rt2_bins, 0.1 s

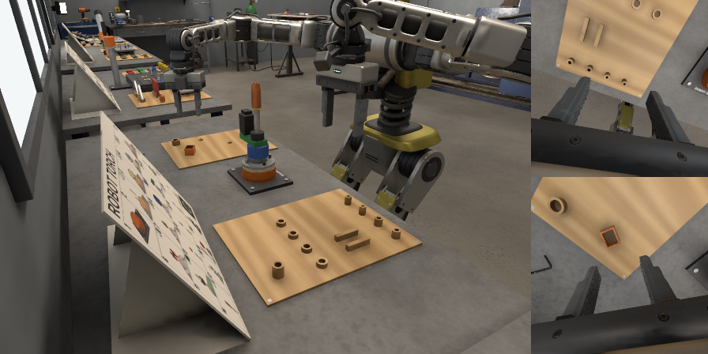R 533 -254 931, 0 0 -100, -82 58 1, 49. L 371 287 1010, 0 0 -100, 17 -99 0, 70. Base. Camera 814 836 1236, -40 -81 -44, -89 45 -2

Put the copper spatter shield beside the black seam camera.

0 130 125 112 128 127 135 141 128 128 128 128 128 128 94 128 128 128
